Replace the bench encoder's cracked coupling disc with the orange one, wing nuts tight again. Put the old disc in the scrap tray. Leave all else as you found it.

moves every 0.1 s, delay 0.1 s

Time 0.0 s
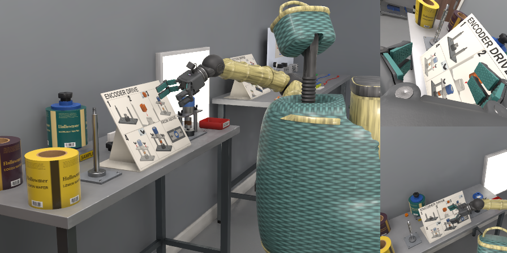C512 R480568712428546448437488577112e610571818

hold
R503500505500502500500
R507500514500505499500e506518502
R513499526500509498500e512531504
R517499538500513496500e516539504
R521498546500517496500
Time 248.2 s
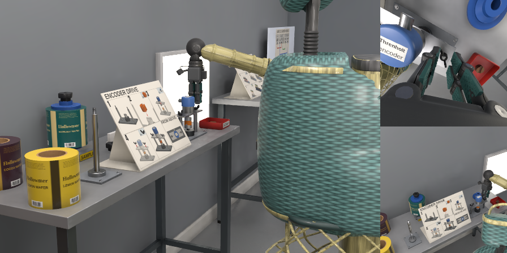C512 R504587824500600500512500599025e619562820

R500510498500490500500
R500513499500498500475
hold
R500503500
hold
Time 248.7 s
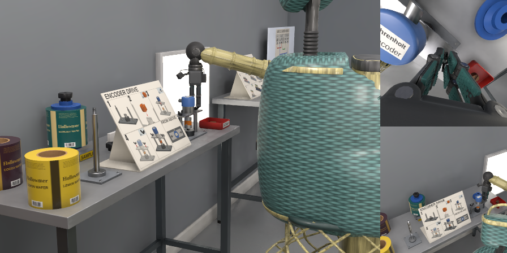C512 R504591824500600500503500600003e620564820

R500500497500500500500
hold
hold
hold
R500500497500520500500
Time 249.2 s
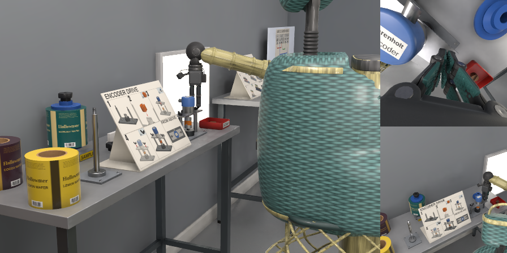C512 R504591824500600500506500600003e620564820

R500500497500541500500
R500500497500548500500
R500500497499549500500
R500500497499549500500
R500500497499549499500
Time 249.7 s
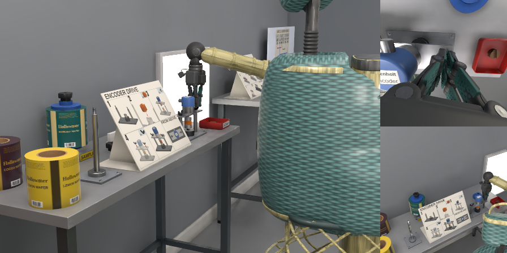C512 R504591824499600500576500565003e620564820

R500500497499549499500
R500500497499549499500
R500500497499549499500
R500500497499548500500
R500500497499539500500
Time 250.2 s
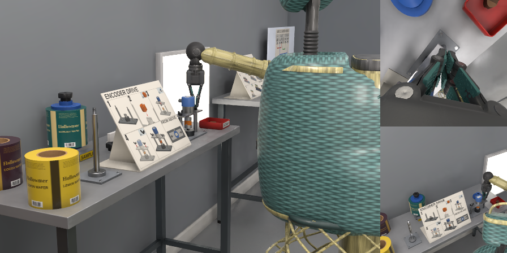C512 R504591824500600501598500481003e620563820

R500500497498528500500
R499500497498516500500
hold
hold
R500500497499503500516
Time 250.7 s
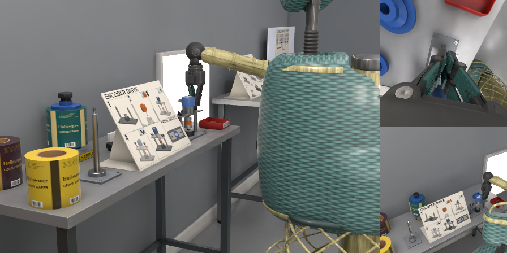C512 R504591824501600501591500458004e619563820

hold
hold
R499500499
hold
hold
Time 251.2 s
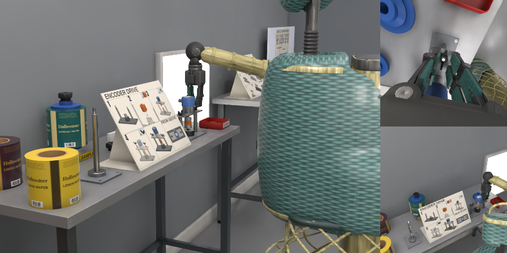C512 R504591823501600500590500456022e620563820

hold
hold
hold
hold
R501502503
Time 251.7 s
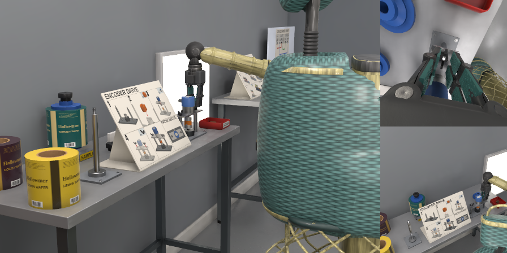C512 R504591823501600500590500456022e620564820

R502503504
R502504504
R501502502
hold
hold
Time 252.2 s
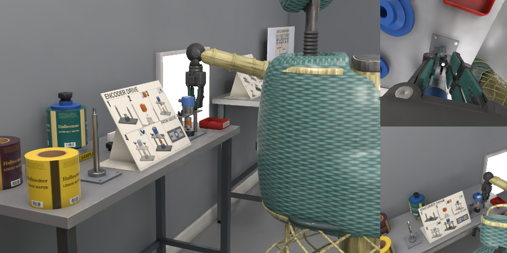C512 R505593825500600500590500456022e621565820

hold
R499493496
R499487496501499501500
R502480496502495503500
R507475496503491505500
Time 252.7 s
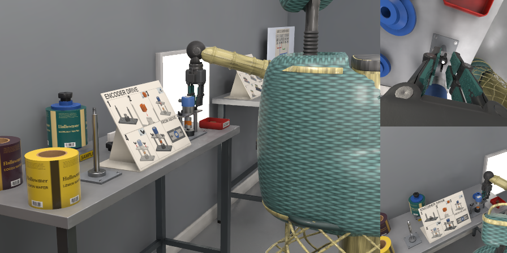C512 R505586825497600502592503460022e621564820

R513469496506484509500
R518466497510476513540e524533494
R522468496515469515540e531542490
R524472493519465516540e531549487
R519478489523463515530e525551486
